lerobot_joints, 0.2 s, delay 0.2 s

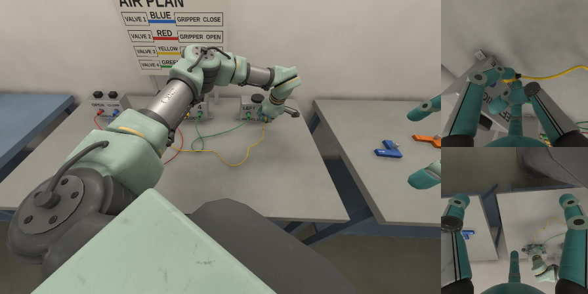R joints 123 31 -77 106 -106 138 123, 364 -122 385, 0 0 -100, 0 100 0, 142, tips 0 -82 147, 71 41 147, -71 41 147. L joints 96 23 -111 69 -122 84 -120, 668 218 62, 26 18 -95, -77 -55 -32, 19, tips 0 -28 101, 12 -1 142, -12 -2 142. Torso joints 311. Base. Head 36 49. Camera 89 46 542, 52 39 -76, 59 -80 0
{"right_j1.pos": 122.7, "right_j2.pos": 30.6, "right_j3.pos": -76.6, "right_j4.pos": 106.5, "right_j5.pos": -105.5, "right_j6.pos": 138.4, "right_j7.pos": 122.8, "right_grip.pos": 100, "right_thumb_x.pos": 0.0, "right_thumb_y.pos": -81.8, "right_thumb_z.pos": 146.7, "right_index_x.pos": 70.7, "right_index_y.pos": 40.8, "right_index_z.pos": 146.7, "right_middle_x.pos": -70.7, "right_middle_y.pos": 40.8, "right_middle_z.pos": 146.7, "left_j1.pos": 95.7, "left_j2.pos": 23.5, "left_j3.pos": -111.5, "left_j4.pos": 69.2, "left_j5.pos": -121.7, "left_j6.pos": 84.5, "left_j7.pos": -119.8, "left_grip.pos": 13, "left_thumb_x.pos": 0.0, "left_thumb_y.pos": -28.4, "left_thumb_z.pos": 100.5, "left_index_x.pos": 12.0, "left_index_y.pos": -1.1, "left_index_z.pos": 142.1, "left_middle_x.pos": -11.7, "left_middle_y.pos": -1.9, "left_middle_z.pos": 142.5, "t1.pos": 311.1, "forward.pos": 0.0, "left.pos": 0.0, "turn_left.pos": 0.0, "pan.pos": 36.5, "tilt.pos": 49.3}

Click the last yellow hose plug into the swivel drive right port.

{"right_j1.pos": 122.7, "right_j2.pos": 30.6, "right_j3.pos": -76.6, "right_j4.pos": 106.5, "right_j5.pos": -105.5, "right_j6.pos": 138.4, "right_j7.pos": 122.8, "right_grip.pos": 100, "right_thumb_x.pos": 0.0, "right_thumb_y.pos": -81.8, "right_thumb_z.pos": 146.7, "right_index_x.pos": 70.7, "right_index_y.pos": 40.7, "right_index_z.pos": 146.8, "right_middle_x.pos": -70.7, "right_middle_y.pos": 40.7, "right_middle_z.pos": 146.8, "left_j1.pos": 95.0, "left_j2.pos": 22.6, "left_j3.pos": -111.2, "left_j4.pos": 64.5, "left_j5.pos": -120.4, "left_j6.pos": 83.8, "left_j7.pos": -123.4, "left_grip.pos": 3, "left_thumb_x.pos": 0.0, "left_thumb_y.pos": -28.3, "left_thumb_z.pos": 100.6, "left_index_x.pos": -5.1, "left_index_y.pos": 0.7, "left_index_z.pos": 132.2, "left_middle_x.pos": 5.5, "left_middle_y.pos": 0.8, "left_middle_z.pos": 132.5, "t1.pos": 311.1, "forward.pos": 0.0, "left.pos": 0.0, "turn_left.pos": 0.0, "pan.pos": 36.5, "tilt.pos": 49.3}
